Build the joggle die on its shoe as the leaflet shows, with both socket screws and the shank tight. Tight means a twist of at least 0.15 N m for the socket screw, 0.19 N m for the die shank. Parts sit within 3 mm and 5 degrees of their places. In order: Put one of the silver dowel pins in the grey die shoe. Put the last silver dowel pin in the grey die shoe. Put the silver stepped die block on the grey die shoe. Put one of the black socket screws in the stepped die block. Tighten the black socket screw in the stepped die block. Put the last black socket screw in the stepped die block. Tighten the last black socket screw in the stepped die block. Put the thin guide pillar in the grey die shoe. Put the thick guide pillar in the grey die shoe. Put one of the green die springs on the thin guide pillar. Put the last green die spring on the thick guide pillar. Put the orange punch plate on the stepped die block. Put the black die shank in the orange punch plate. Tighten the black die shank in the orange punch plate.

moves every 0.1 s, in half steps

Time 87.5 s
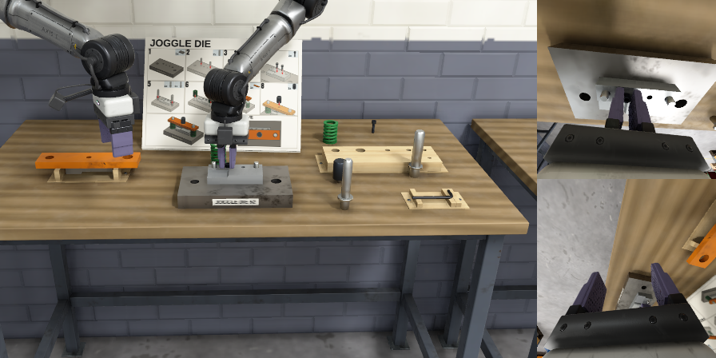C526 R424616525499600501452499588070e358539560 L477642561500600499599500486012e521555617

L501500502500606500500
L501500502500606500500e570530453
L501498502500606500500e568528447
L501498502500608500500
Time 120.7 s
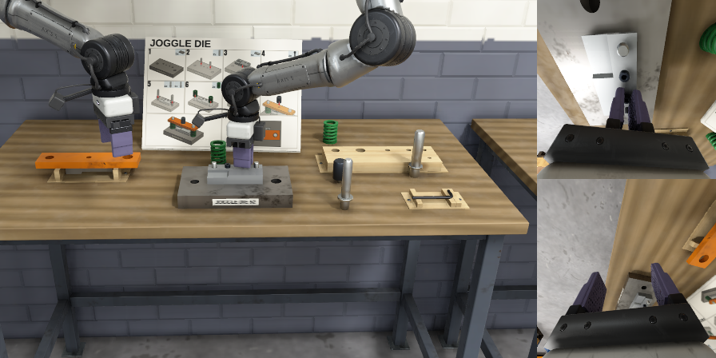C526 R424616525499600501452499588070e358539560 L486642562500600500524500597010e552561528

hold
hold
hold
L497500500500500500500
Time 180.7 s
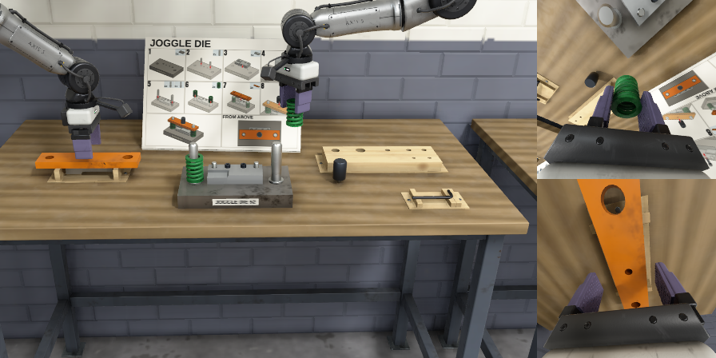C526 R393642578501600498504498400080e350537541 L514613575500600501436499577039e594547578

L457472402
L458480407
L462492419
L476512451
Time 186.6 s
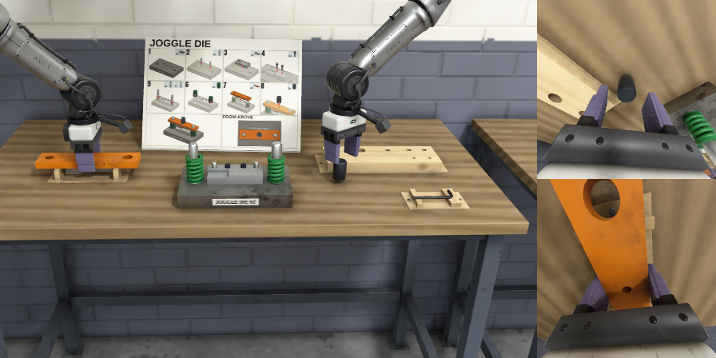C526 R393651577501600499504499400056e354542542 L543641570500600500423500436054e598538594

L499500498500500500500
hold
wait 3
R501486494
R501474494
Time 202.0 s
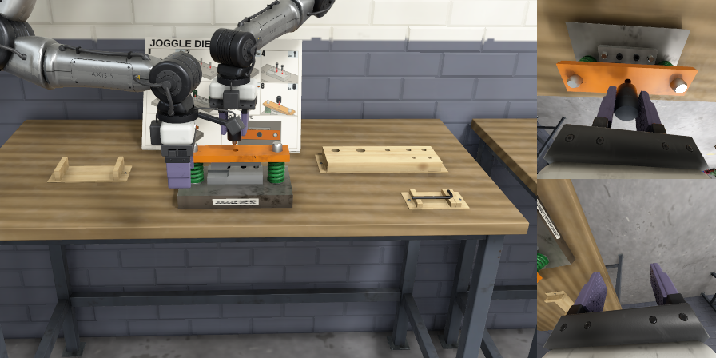C526 R461617493500600499504499400068e381561511 L481620553500600500600500491031e526554619

hold
L500498500
hold
hold
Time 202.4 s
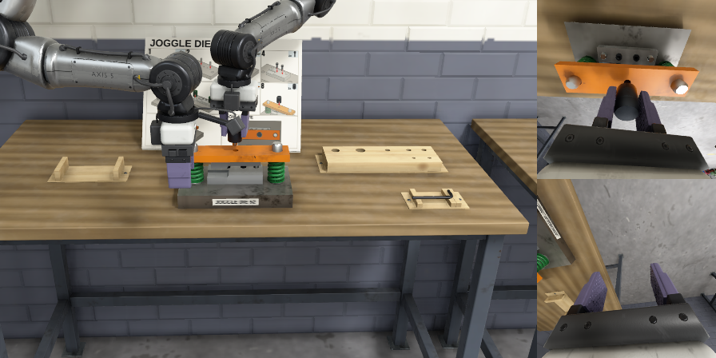C526 R461617493500600499504499400068e381561511 L482620553500600500600500491031e526554619

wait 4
L500500500
L501504502
L501508502
L502508503
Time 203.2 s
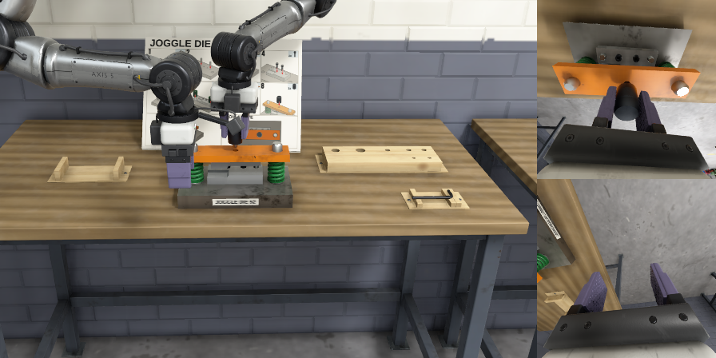C526 R461617493500600499504499400068e381561511 L482621554500600500600500491031e527554619

L502508503
L502508503
L500508500
L499508498
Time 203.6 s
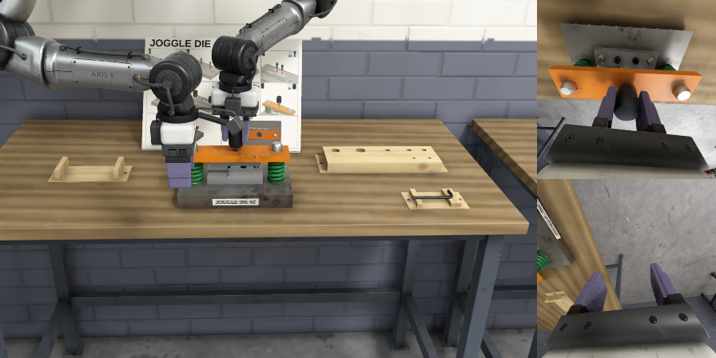C526 R461617493500600499504499400068e381561511 L482623554500600500600500491031e527554619

L499508498
L498508501
L501504502
L501502502
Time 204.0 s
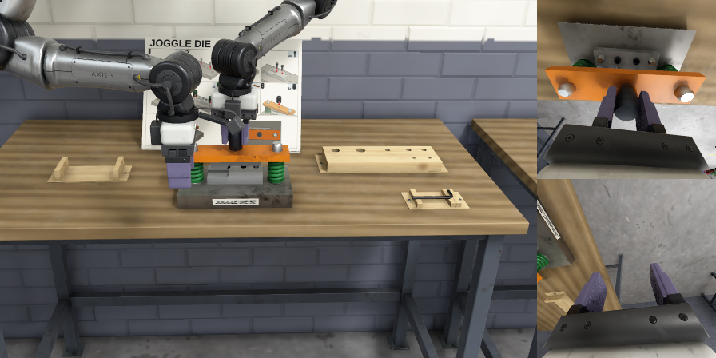C526 R461617492500600499504499400068e381561511 L482624554500600500600500491031e527555618

hold
hold
L500502503500546500500e539518476
L498502501500592500500
L500502500500612500500
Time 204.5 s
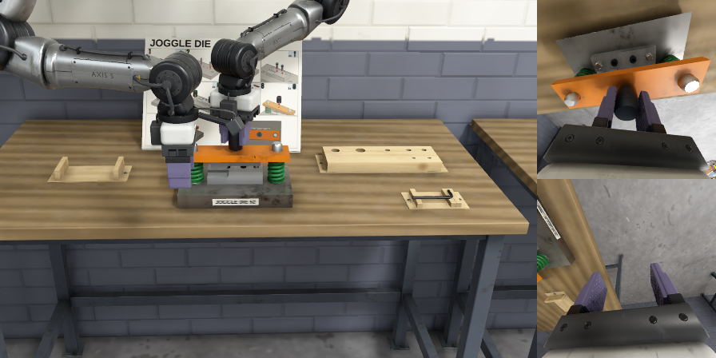C526 R461617493500600499504499400068e381561511 L482624554500600500592500460031e534558613

L501500502500612500500
L501500502500612500500
L502500499500614500500
L502498499500614500500
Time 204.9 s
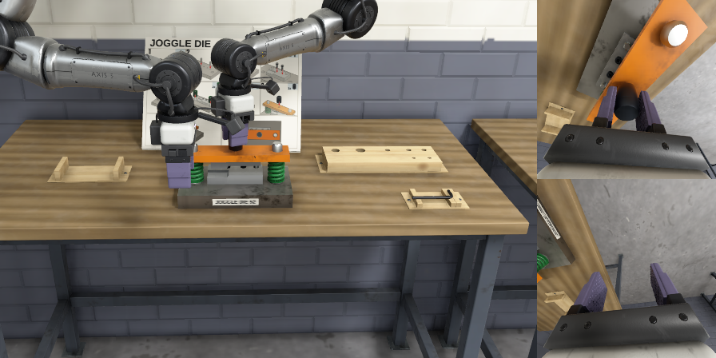C526 R461617493500600499504499400068e381561511 L481625554500600500532500405031e547563600

L502498499500612500500
L503498498500614500500
L502498496500612500500
L502500496500612500500
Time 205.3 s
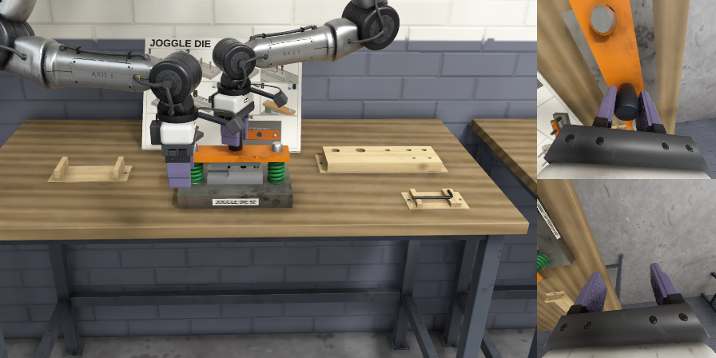C526 R461617493500600499504499400068e381561511 L481625554500600501453500412031e556566584

L500500497498614501500
L500500497498614501500
L502500496498612501500
L501500494498612501500
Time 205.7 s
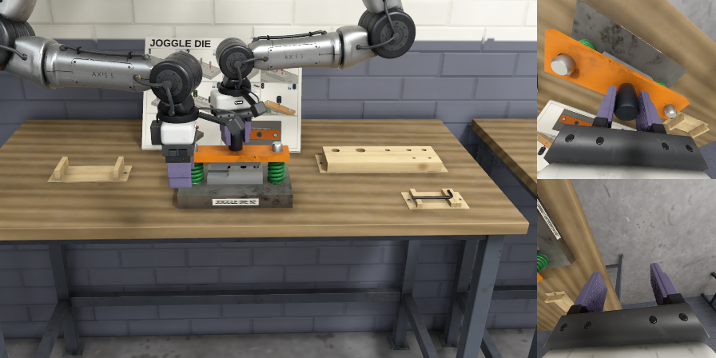C526 R461617493500600499504499400068e381561511 L482625555500600500403500475031e562567567

L499500496498614501500
L498500494498614501500
L498500494500612500500
L498500494500612500500
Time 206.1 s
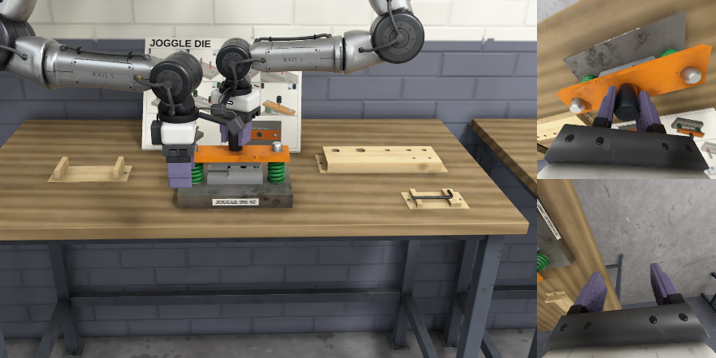C526 R461617493500600499504499400068e381561511 L482625555500600501416500554031e562565548

L496498495498614501500
L496498495498614501500
L496498495500612500500
L495498496500612500500
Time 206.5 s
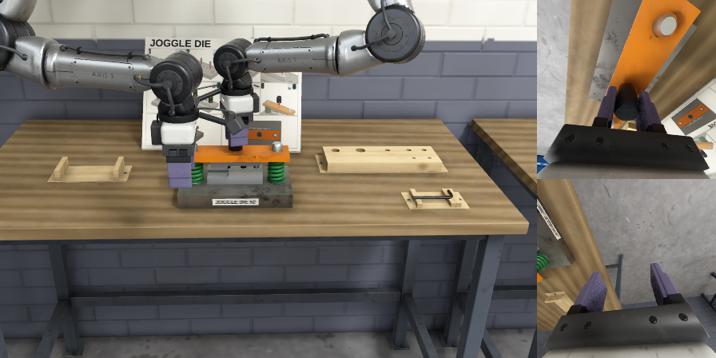C526 R461617493500600499504499400068e381561511 L482625554500600500483500598031e557560527

L496500498500606500515
L496500498500568500511
hold
L497500500500504500500
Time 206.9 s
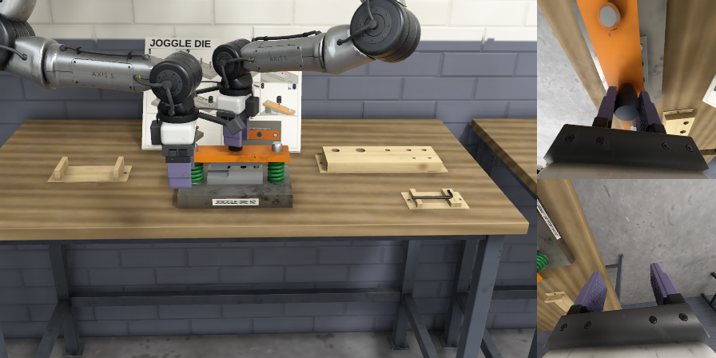C526 R461617493500600499504499400068e381561511 L482625554500600500532500595033e550555515

hold
hold
hold
hold
L498498501500452500500e527518542
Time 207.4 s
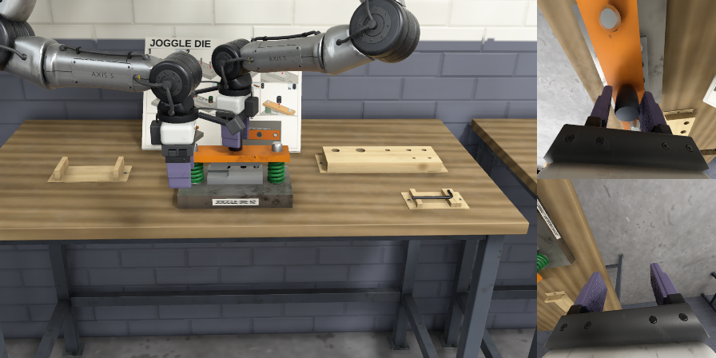C526 R461617493500600499504499400068e381561511 L482625554500600500532500595042e550555515

L497498502500402500500e547534583
L501498504500380500500e550536600
L500500500498378501500e541532602
L499500498498380501500e531526602
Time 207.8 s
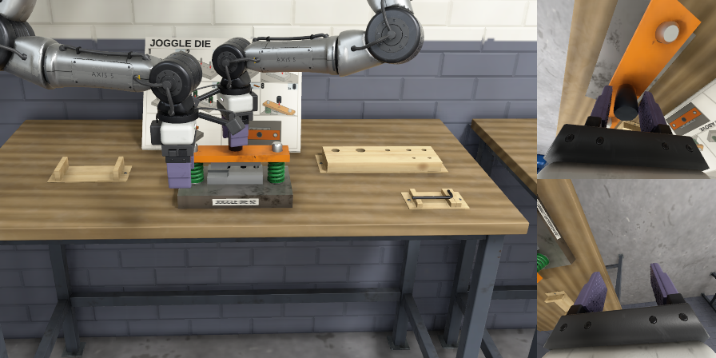C526 R461617493500600499504499400068e381561511 L482624554500600500456500590042e559562534

L500500500500380500500e522522603
L500500500500380500500
L502502499499380498500
L500500500499380498500
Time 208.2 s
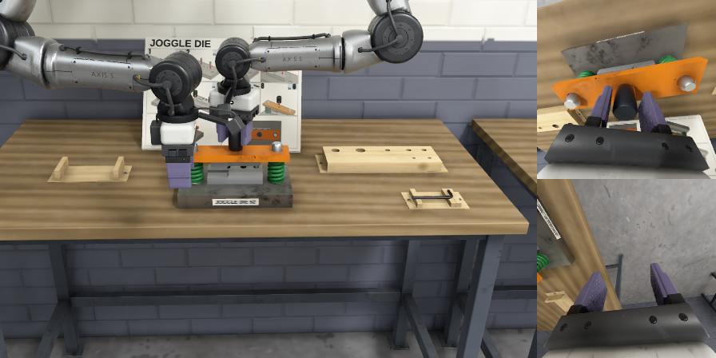C526 R461617493500600499504499400068e381561511 L482624554500600501402500522042e562566555

L500500500498380501500
L500500500498380501500
L500500500499380498500
L500500500499380498500
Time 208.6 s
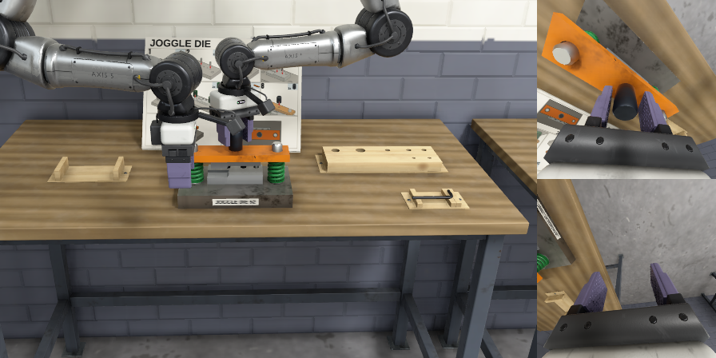C526 R461617493500600499504499400068e381561511 L482624554500600500422500438042e560567575

L498500501500380500500
L498500501500380500500
L497500500500380500500
L500500500499380498500
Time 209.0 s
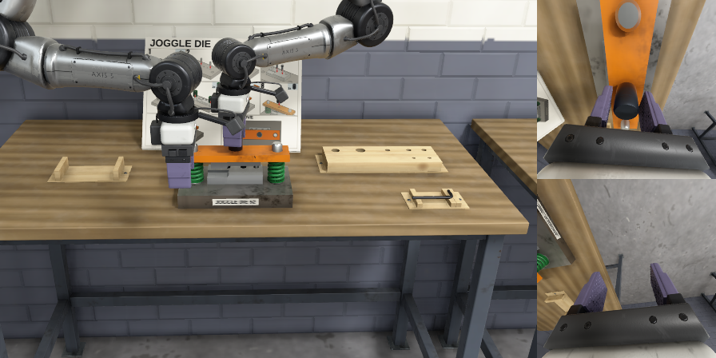C526 R461617493500600499504499400068e381561511 L481624554500600501499501400042e552565594

L500498500499380498500
L500500500499382498500
L499500498498380501500
L498500501498380501500
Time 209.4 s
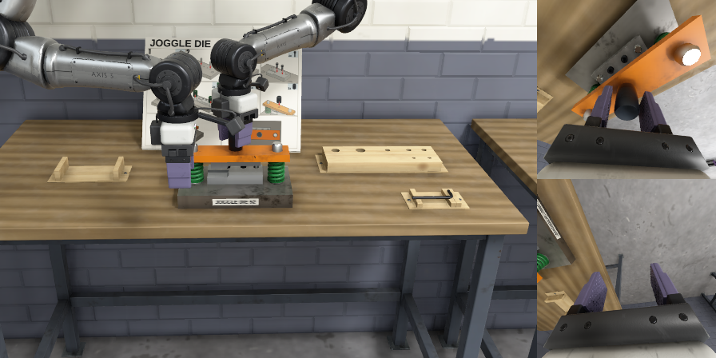C526 R461617493500600499504499400068e381561511 L481624554500600500577500436042e539560610

L498500501500380500500
L500500500499382498500
L500500497499382498500e411462541
L499500498500380500500e406458535
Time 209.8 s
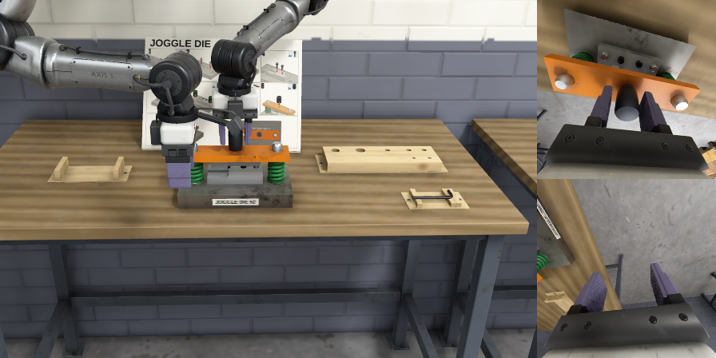C526 R461617493500600499504499400068e381561511 L482625554500600500598500520042e520552621

L499500498500380500500e399454525
L500498500500380500500e393448517
L500498500499380498500e393448507
Re497498492 L500500500499380498500e423462500
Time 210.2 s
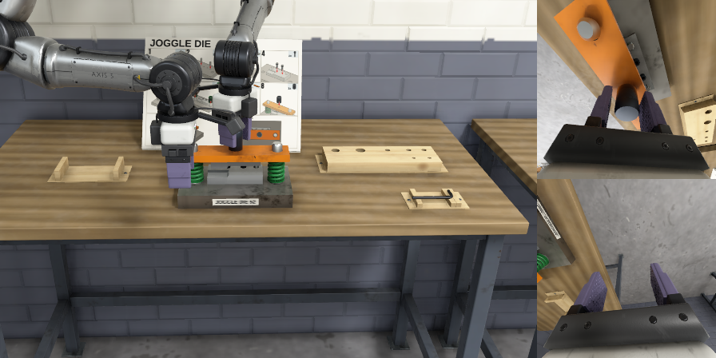C526 R461617493500600499504499400068e381561511 L482625554500600500546500589042e498542625

L500500500500382500500e462480496
L500500497500382500500e492496499
L499500498500388500460e502502499
L500500500500428500460e504502499
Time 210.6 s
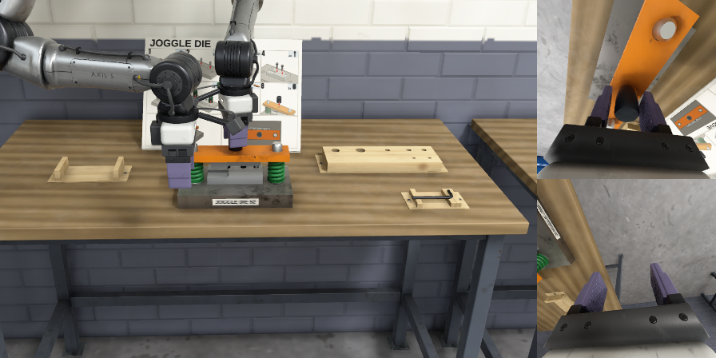C526 R461617493500600499504499400068e381561510 L482625554500600500463500593042e493539625

L500500500500474500460e503500500
Le503502500
hold
L500498500500500500464
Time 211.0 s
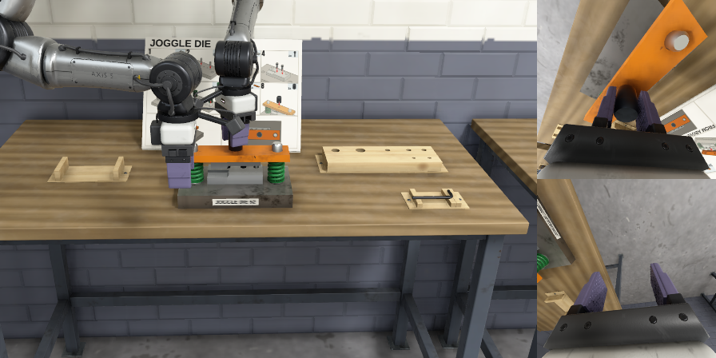C526 R461617493500600499504499400068e381561510 L482625554500600500452500588031e494539625

hold
hold
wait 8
L499496498500544500500
L499496498500588500500e581540502
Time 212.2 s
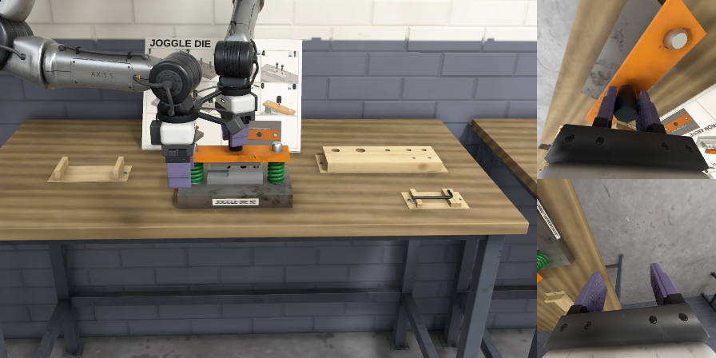C526 R461617493500600499504499400068e381561510 L482625554500600500463500593031e497541625

L499496498500606500500e599548496
L499496498500608500500e596546485
L499496498500608500500e593544478
L500496497500608500500e590540470
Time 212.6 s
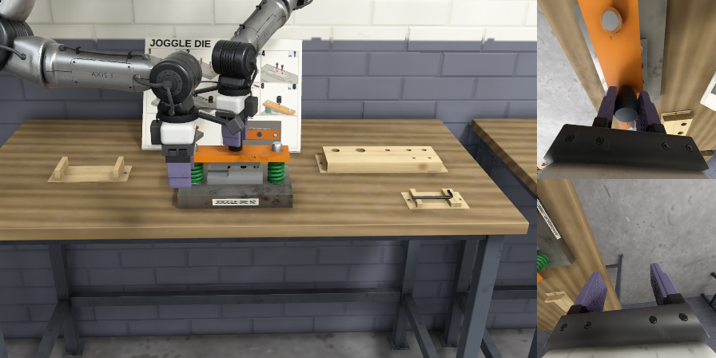C526 R461617493500600499504499400068e381561510 L482625554500600501539500592031e517551622

L499496496500608500500e584538462
L499496496498606501500e581536455
L498496497498608501500e577532450
L498496497498608501500e572530446
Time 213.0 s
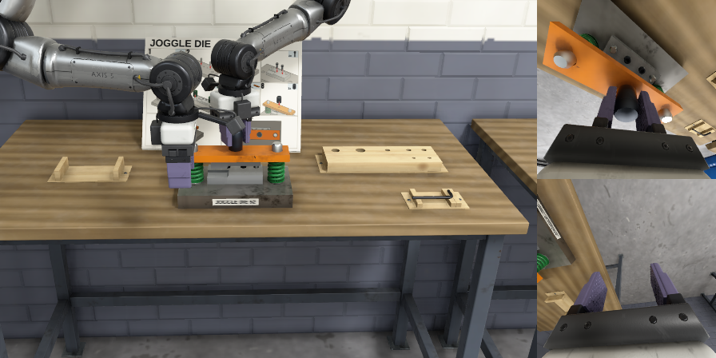C526 R461617493500600499504499400068e381561510 L482625554500600501593500537031e534558613

L498496497498608501500e566526441
L498496497498608501500e561524437
L496496495498608501500e555522434
L496496495500606500500e550520430
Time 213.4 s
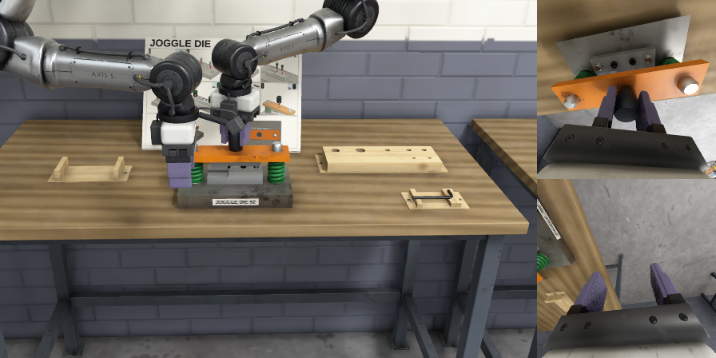C526 R461617493500600499504499400068e381561510 L482625554500600500592500460031e548563600

L495496496498606501500
L496496498498608501500
L495494496500608500500
L495494496500608500500
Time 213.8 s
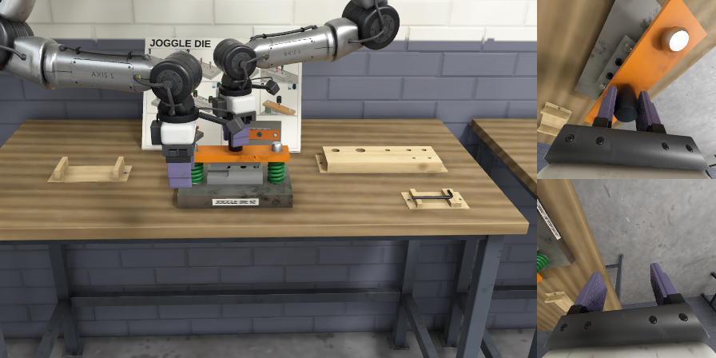C526 R461617493500600499504499400068e381561510 L482625554500600500537500407031e556566585

L494494499500608500500
L494494499500608500500e523502413
L494494499501608502500
L494494499501608502500
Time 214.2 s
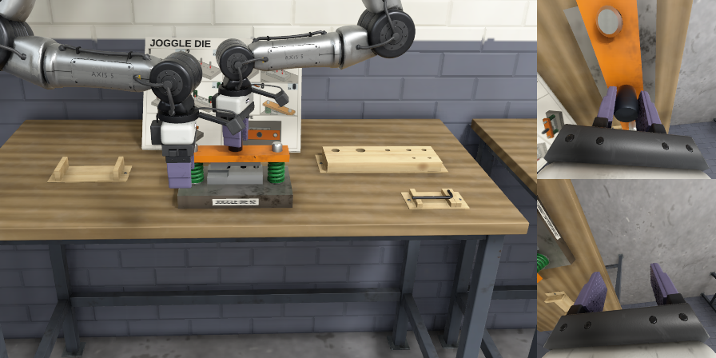C526 R461617492500600499504499400068e381561510 L482625554500600500460500408031e561567568

L496494501500608500500
L496492501500608500500
L496492501501608502500
L497492502500608500500
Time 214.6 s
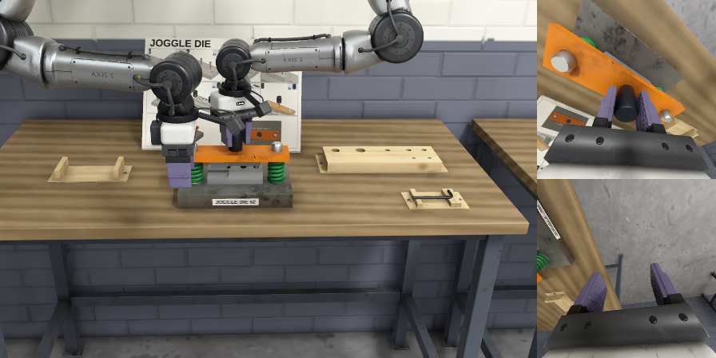C526 R461617493500600499504499400068e381561510 L482625554500600500406500465031e562565550

L497492502500606500500
L497492502502606499500
L498494501502606499500e478482424
L500494503500606500500e490490463
